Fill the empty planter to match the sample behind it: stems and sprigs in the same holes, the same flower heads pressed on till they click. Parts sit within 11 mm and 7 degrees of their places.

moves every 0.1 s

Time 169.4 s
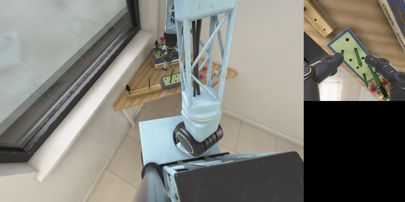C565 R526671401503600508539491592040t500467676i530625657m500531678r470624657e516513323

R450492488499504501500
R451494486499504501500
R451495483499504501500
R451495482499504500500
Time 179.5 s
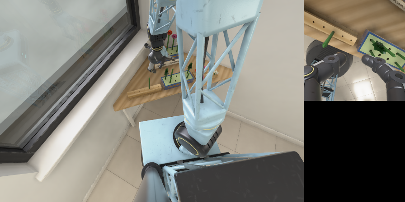C565 R507661385506600505576492564028t500472676i530625657m500524678r470625657e515506305

R464502475501515499500t500501500i500500501m500499500r500500499
R472510481500512499500t500501500m500503501r500501499
R484516489500508499500
R495514496500504500500
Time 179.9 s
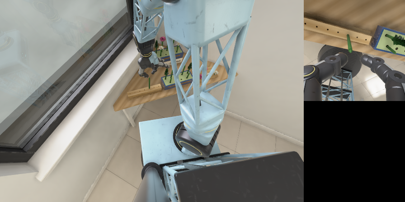C565 R497664378509599505586490550023t500475675i530624658m500522678r470624657e509507302

R499506498
hold
hold
R500501501
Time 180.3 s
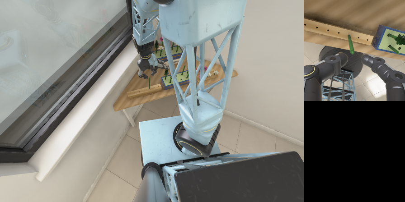C565 R496666377509599505587490548025t500475675i530623658m500523678r470625657e508508302

R499506501
R498512501
R499516501
R500518500t500501500m500498500
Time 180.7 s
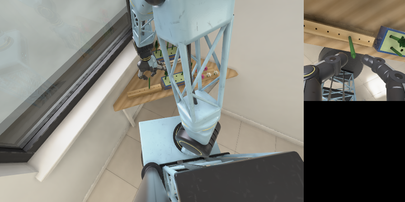C565 R495671377509599505587490548025t500475675i530623658m500523678r470625657e505510305

R500514500t500504500m500495500
R500509500
R500505500t500504501m500495500
R501503500t500504501m500495500
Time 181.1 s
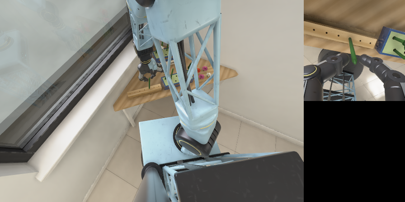C565 R495675377509599505587490548017t500478676i530623658m500519678r470625657e502512309

Rt500504500m500495500
R500500500t500505500m500495500
Rt500506500m500495500
Rm500495500
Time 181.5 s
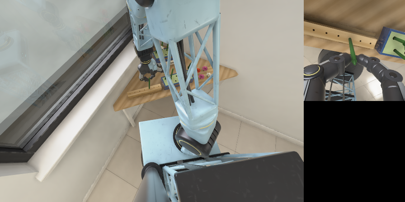C565 R495676377509599505587490548007t500483676i530623658m500514679r470625657e502512309

Rt500505498i500501499m500490496r500499501
Rt500516492i500498502m500473486r500494506
Rt500526485i500494505m500460474r500493506
R500495500t500528484i500491507m500457472r500492506
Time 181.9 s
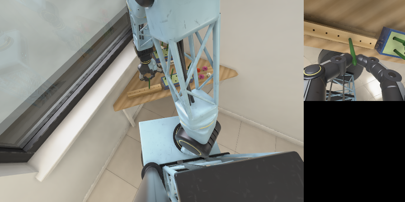C565 R495676377509599505587490548003t500485675i530618663m500512678r470619662e502512309

R500489500t500529484i500491507m500456471r500492506
R501483500t500528485i500494504r500492506
R501481500i500497502r500492505
R500481505499502500500r500492505
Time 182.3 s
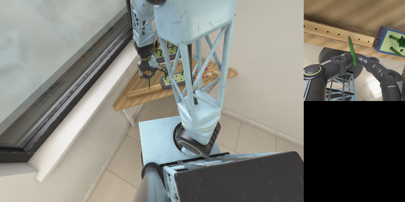C565 R495668377509599505587490548003t500486675i530606672m500512678r470609669e506509305

R500483511499504500500r500492505
R505486526500508500500r500492505
R511489539500512500500i500502498r500492504
R519493544500515500500
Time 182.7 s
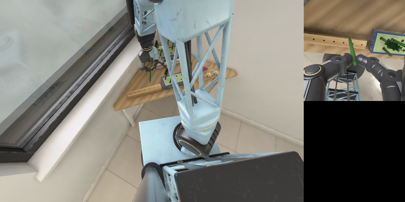C565 R498663389509600504593490535003t500486675i530604673m500512678r470599674e506510307

R526495543500517500500
R531496537500519500500r500496502
R534496532500519500500
R536498527500519499500
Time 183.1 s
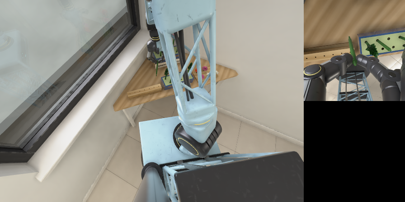C565 R510661403510600501599490512003t500486675i530602674m500512678r470596676e504514317

R538498522501518499500
R541499518501518500500
R544499514501519500500
R548499509500519500500
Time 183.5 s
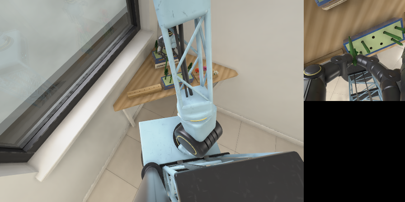C565 R529661411510600498598490481003t500486675i530602674m500512678r470594677e506517325

R548499503500518500500
R548500495501516499500
R544501490501514499500
R533501488500510500500
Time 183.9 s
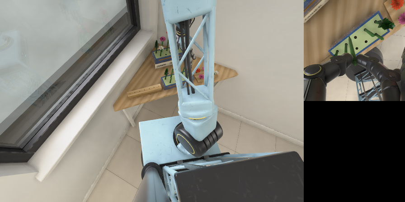C565 R547661409509600497592490461003t500486675i530602674m500512678r470594677e511517329

R521502489500506500500
R510501494
R503500498
R500500500
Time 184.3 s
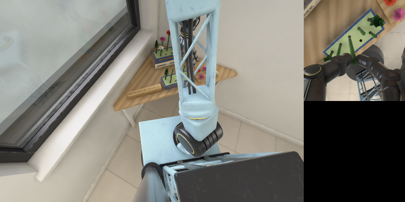C565 R553661406509600496589491456003t500486675i530602674m500512678r470594677e513516328

hold
R499500499499500500500
R499502499
R499504499498500499500
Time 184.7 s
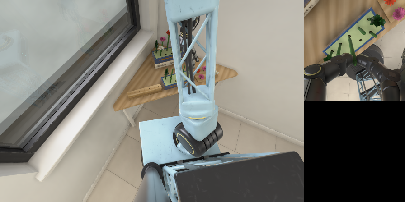C565 R552662406509599495589490456003t500486675i530602674m500512678r470594677e512517329

R499505498
R499506499
R500506499499500500500
R500506500
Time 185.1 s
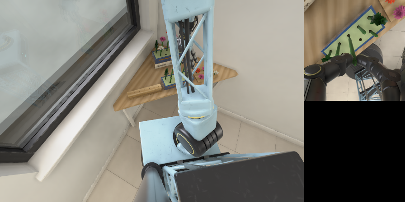C565 R552664406510599493589488457003t500486675i530602674m500512678r470594677e511518331

R500505500
R500505500
R500506500
R500499500
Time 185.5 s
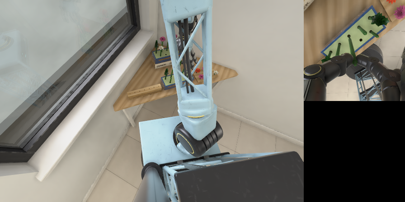C565 R552666406510599493589488457003t500486675i530602674m500512677r470594677e511519332

hold
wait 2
R500500500
hold
R500497500
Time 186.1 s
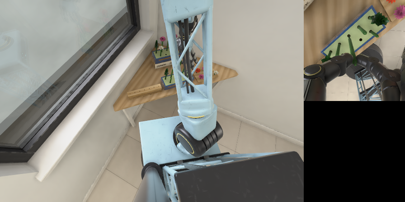C565 R552665406510599493589488457003t500486675i530602674m500512678r470594677e511519332

R500493500
R500489500
R500488500
R500491500
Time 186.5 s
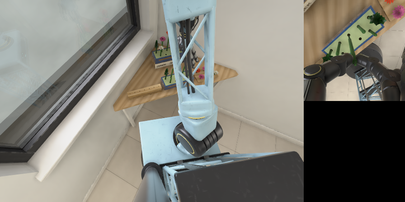C565 R552661406510599493589488457003t500486675i530602674m500512678r470594677e511517329

hold
hold
hold
R500501501
R501503502
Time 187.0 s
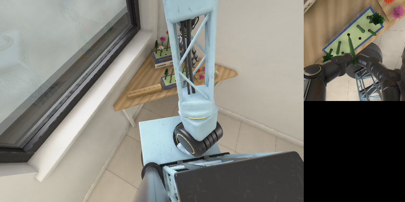C565 R552661406510599493589488457003t500486675i530602674m500512678r470594677e512517329

R501505502
R501505502
R500505501
R500506501
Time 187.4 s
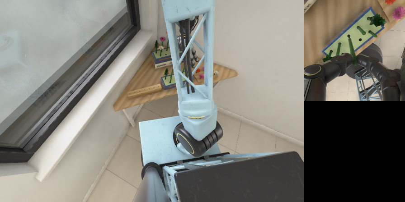C565 R552663407510599493589488457003t500486675i530602674m500512678r470594677e511518331

R500506500
R500505500
R500505500
R501506500
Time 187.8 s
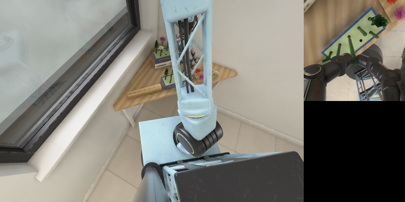C565 R552665407510599493589488457003t500486675i530602674m500512678r470594677e511519333

R501506500
R500506499
R500506500
R500506500
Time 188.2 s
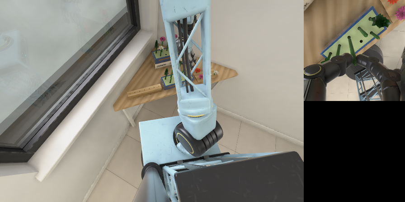C565 R552668407510599493589488457003t500486675i530602674m500512678r470594677e511520334

R500505500
R500505500
R500505500
R500506500t500514494i500503498m500475488
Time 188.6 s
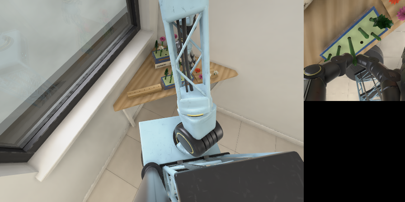C565 R552670407510599493589488457003t500486675i530602674m500512678r470594677e510521336

R500506499t500499500i500501500m500499500
R500506500m500501500
R500506500
R500504500t500500499m500500499
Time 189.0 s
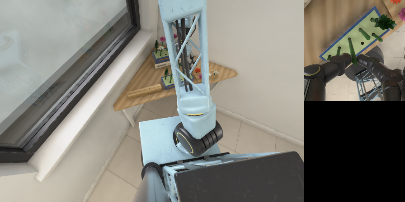C565 R552673407510599493589488457007t500484675i530602674m500514678r470594677e510523337

Rm500500499r500502499
Rt500495500i500505497m500505500r500507497
Rt500489501i500513491m500510500r500517491
Rt500489501i500515489r500522486
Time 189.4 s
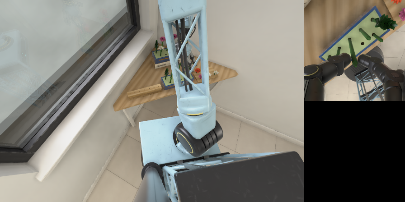C565 R552673407510599493589488457016t500480675i530607671m500519678r470602673e510523338

Rt500494501i500510493m500505500r500519487
Rt500499500i500511491m500501500r500513490
R500495500t500497500i500508493m500503500r500508494
R500489500t500494500m500506500
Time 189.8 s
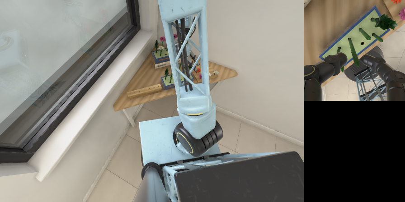C565 R552673407510599493589488457027t500474676i530621660m500524678r470622659e510522337

R501482500t500491500i500503497m500509500r500502498
R502478501t500489500m500511500r500501499
R509481506t500488500i500501499m500512500r500503497
R519488513500500501500t500490500m500510500
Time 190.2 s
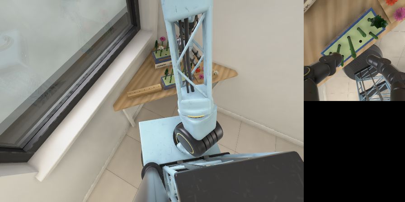C565 R554664408510599494589489457050t500463676i530624657m500536678r470622660e512519333

R533498517
R544506517501500501500
R550511514
R551513511502500501500
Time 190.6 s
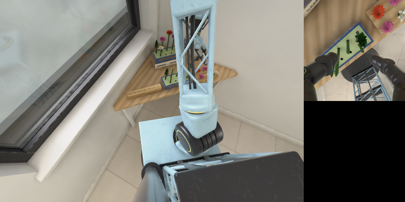C565 R570666414508599494590490457062t500457676i530624657m500542678r470622659e519523342

R551515508502501502500
R551516505
R551517503502500501500
R550519501502500501500
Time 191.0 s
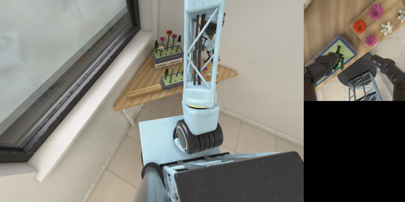C565 R589672416506600495589492456062t500456676i530624657m500542678r470622659e532528352

R550520497
R549522495502500501500
R546524492
R543528488501500501500
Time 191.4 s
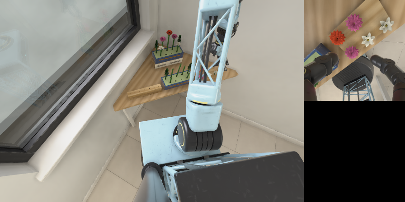C565 R613682414504600497590495456062t500456676i530624657m500542678r470622659e547534360

R532532489501501501500
R519534491
R509530495
R502524498
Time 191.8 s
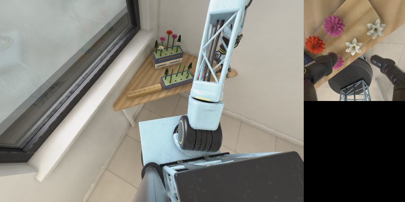C565 R622696411503600498590497456062t500456676i530624657m500542678r470622659e557542365

R500514499
R499505500
hold
hold
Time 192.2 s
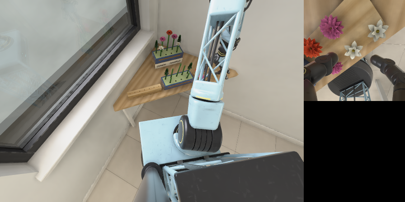C565 R622700411503600498589496455062t500456676i530624657m500542678r470622659e559543367

R500506500t500501500m500499500r500503498
R500512500500501500500t500503500m500496500
R500517501i500499501r500501499
R500517501t500501500i500501500m500499500r500501499
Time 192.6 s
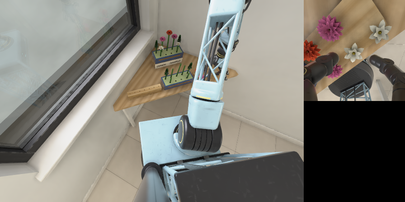C565 R622704411503600498589496455058t500458676i530624657m500539678r470624658e560546369

R500514500t500504500m500497500
R499510499t500505500m500495500
R499505500t500505500
R500502500t500505500m500495500
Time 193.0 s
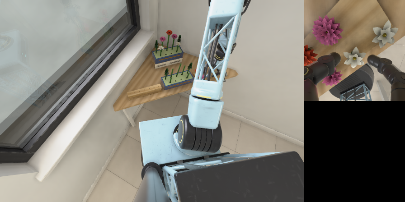C565 R622709411503600498589496455050t500462676i530625656m500535678r470624657e561549371

R501501500t500505500m500495500
Rt500505500m500495500
Rt500505500m500495500
Rt500505500m500495500
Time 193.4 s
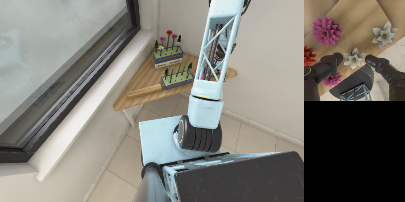C565 R622709411503600498589496455041t500467676i530625656m500531678r470624657e561549371

Rt500503499i500498501m500495499r500499501
Rt500505498i500495505m500490497r500494505
Rt500508497i500493506m500486495r500493506
Ri500492506r500492506
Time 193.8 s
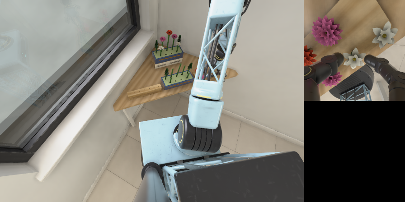C565 R622709411503600498589496455038t500468676i530621660m500529678r470620661e561549371

Rt500509498i500492506r500492506
Ri500492506m500487497r500492506
Ri500492505r500492505
Ri500492505r500492505
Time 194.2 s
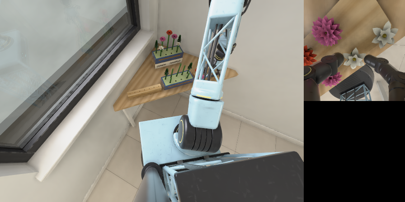C565 R622709411503600498589496455038t500468676i530611668m500529678r470610668e561549371

R500499500i500492505r500492505
R500495500i500492505m500486496r500492505
R499488499i500492505r500492505
R493478493501498500500
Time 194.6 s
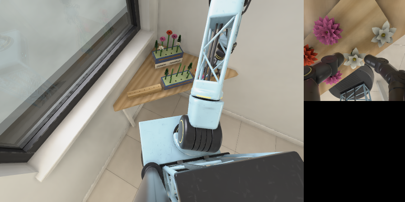C565 R622707411503600498589496455038t500468676i530601674m500529678r470601674e560548370

R486471487500496500500
R476471481500494500500
R466475478500492500500r500501499
R460478476499491500500
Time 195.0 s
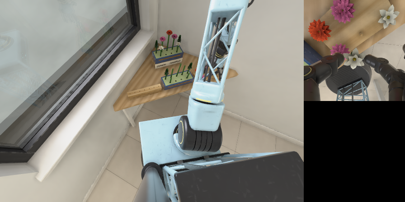C565 R613695404504600500593497462038t500468676i530598675m500529678r470598676e554535360

R457480477499490500500
R456483480499490500500r500498501
R455485481499490500500
R454485483499489500500
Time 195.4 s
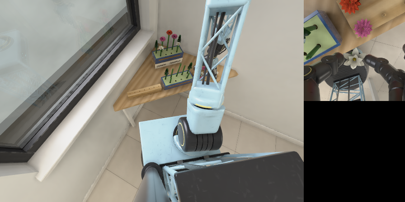C565 R594688395504600500597496476038t500468676i530598675m500529678r470597676e544524348

R453486484499489501500
R452487486499489501500
R452487487500489501500
R451487489500489500500
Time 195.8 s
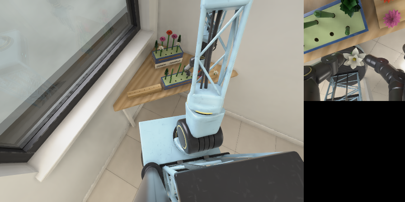C565 R574682389504600501600496493038t500468676i530598675m500529678r470597676e535516336

R451488489499489500500
R450490491499490501500
R451491494499491501500
R455491497500492500500
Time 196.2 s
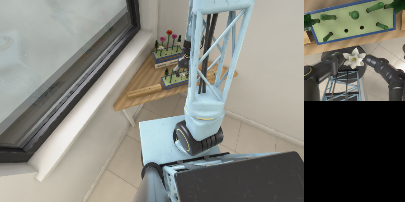C565 R553677385504600501600496507038t500468676i530598675m500529678r470597676e526512325

R459493499500494500500
R468497502500496501500
R479499504499497501500
R490500503
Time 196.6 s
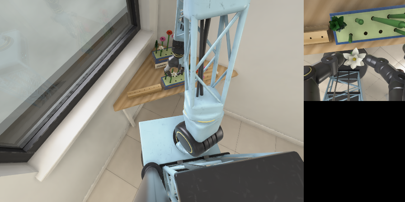C565 R540675386504600501599496514038t500468676i530598675m500529678r470596676e521511322

hold
R500500500
hold
hold
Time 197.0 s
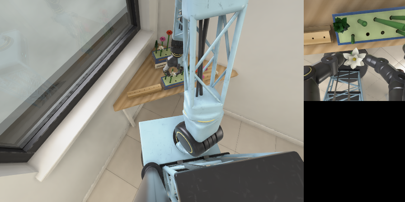C565 R538676386504600500599496515038t500468676i530598675m500529678r470596676e520511322

hold
R500501500
R499503502
R499504503
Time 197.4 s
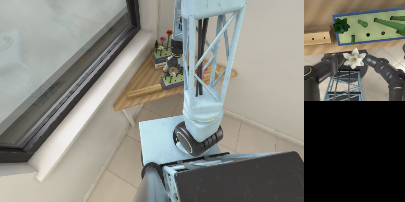C565 R538676387504600500599496515038t500468676i530598675m500529678r470596676e520512323

R499504504
R499504504
R499505503
R499505502
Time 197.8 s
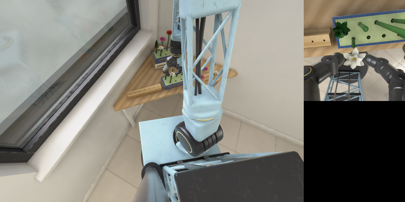C565 R537678388504600500599496515038t500468676i530598675m500529678r470596676e519513325

R500505502501500500500
R500505502
R499506501
R499506501
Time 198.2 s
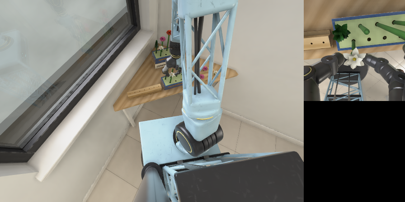C565 R537680389504600501599496515038t500468676i530598675m500529678r470596676e519514327

R500506501
R500505501
R500505500
R500506500
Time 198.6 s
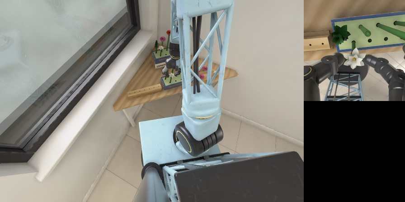C565 R537683389504600501599496515038t500468676i530598675m500529678r470596676e519515330

R500506500
R500506500
R500506499
R500505500
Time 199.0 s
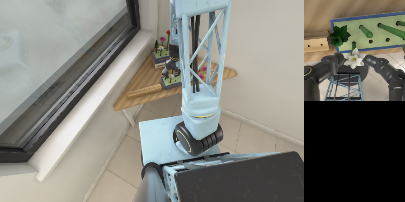C565 R537686389504600501599496515038t500468676i530598675m500529678r470596676e518517332

R500503500
R500502500
hold
R500502500
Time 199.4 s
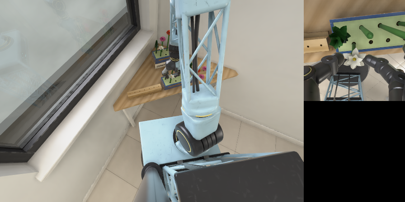C565 R537687389504600501599496515038t500468676i530598675m500529678r470596676e518517333

hold
R500500500
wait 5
Rt500507498m500489497
Rt500503499m500496499
Rt500499500m500501500
hold
